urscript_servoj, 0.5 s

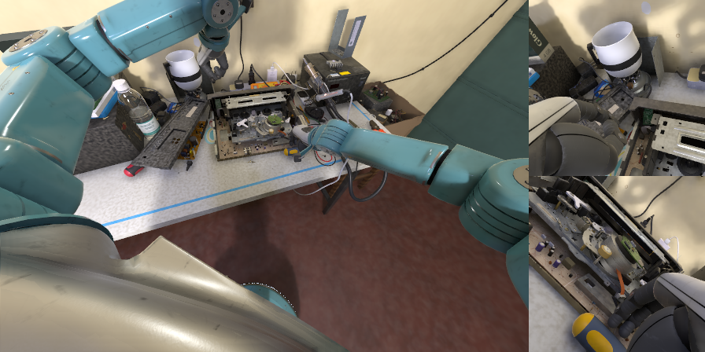R joints 96 -2 -109 64 -125 30 -130, 621 128 21, 13 12 -98, 72 67 17, 46, tips 15 16 125, 22 77 125, 4 77 125. L joints 103 53 -75 95 61 -109 129, 597 369 207, 26 -21 -94, -1 -98 21, 0, tips 33 -78 94, 28 -110 121, 5 -40 64. Torso joints 185. Camera 186 32 485, 50 26 -83, 45 -89 0
servoj([1.6839, -0.0266, -1.9105, 1.1255, -2.1832, 0.5254, -2.2765]) # right
rq_move(133) # right
set_thumb([0.015, 0.016, 0.125]) # right
set_index([0.022, 0.077, 0.125]) # right
set_middle([0.004, 0.077, 0.125]) # right
servoj([1.7939, 0.9253, -1.3158, 1.6540, 1.0713, -1.9048, 2.2559]) # left
rq_move(255) # left
set_thumb([0.033, -0.078, 0.094]) # left
set_index([0.028, -0.110, 0.121]) # left
set_middle([0.005, -0.040, 0.064]) # left
set_torso([0.185])

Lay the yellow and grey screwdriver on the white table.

servoj([1.6799, -0.0272, -1.9109, 1.1234, -2.1920, 0.5235, -2.2719]) # right
rq_move(180) # right
set_thumb([0.015, 0.026, 0.125]) # right
set_index([0.022, 0.068, 0.126]) # right
set_middle([0.004, 0.070, 0.125]) # right
servoj([1.7942, 0.9247, -1.3158, 1.6525, 1.0713, -1.9049, 2.2551]) # left
set_thumb([0.033, -0.079, 0.095]) # left
set_middle([0.005, -0.041, 0.064]) # left
